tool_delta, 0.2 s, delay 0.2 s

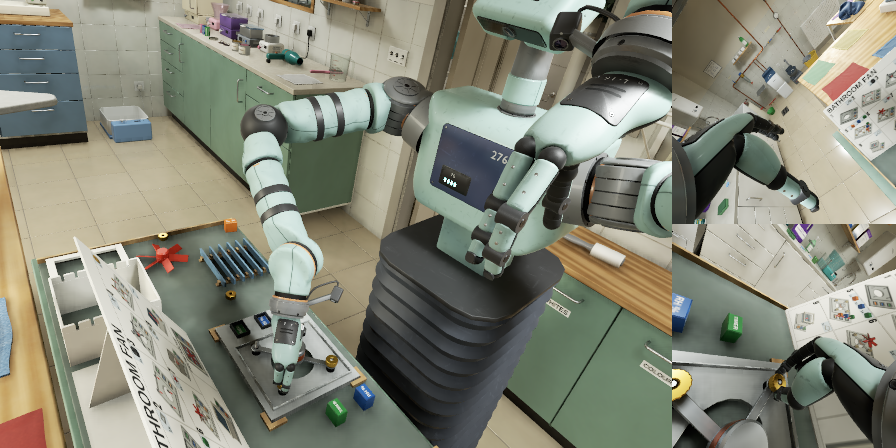R -2 610 500, 0 100 0, -8 0 -100, 4, tips 4 28 103, 15 52 105, 6 38 53. L 152 144 262, 0 100 0, 76 0 65, 81, tips 13 10 103, 18 -89 104, 3 -90 105. Base. Camera 1512, 7 51 86, 99 -14 0

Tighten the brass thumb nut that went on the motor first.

R497500500500500501505t501497500i500504500m500500500 L500500500500500500500 B500500500
